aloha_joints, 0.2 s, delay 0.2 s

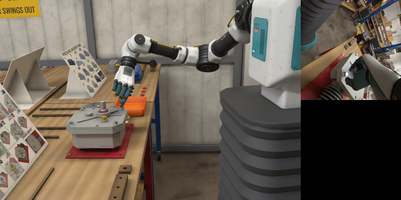R joints 13 54 101 90 -84 -85, 451 -372 1034, 37 1 -93, -2 100 0, 10, tips 15 29 124, 15 66 125, 7 43 66, -10 41 59, -22 40 53. Torso joints 462. Base. Camera 446 815 1442, -9 -94 -32, -99 11 -4
[0.227, 0.940, 1.764, 1.577, -1.459, -1.485, 0.11, 0.015, 0.029, 0.124, 0.015, 0.066, 0.125, 0.007, 0.043, 0.066, -0.010, 0.041, 0.059, -0.022, 0.040, 0.053, 0.462, 0.000, 0.000, 0.000]

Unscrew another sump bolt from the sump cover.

[0.243, 1.037, 1.839, 1.642, -1.424, -1.373, 0.12, 0.015, 0.028, 0.124, 0.015, 0.066, 0.125, 0.007, 0.043, 0.071, -0.010, 0.040, 0.065, -0.021, 0.039, 0.057, 0.462, 0.000, 0.000, 0.000]
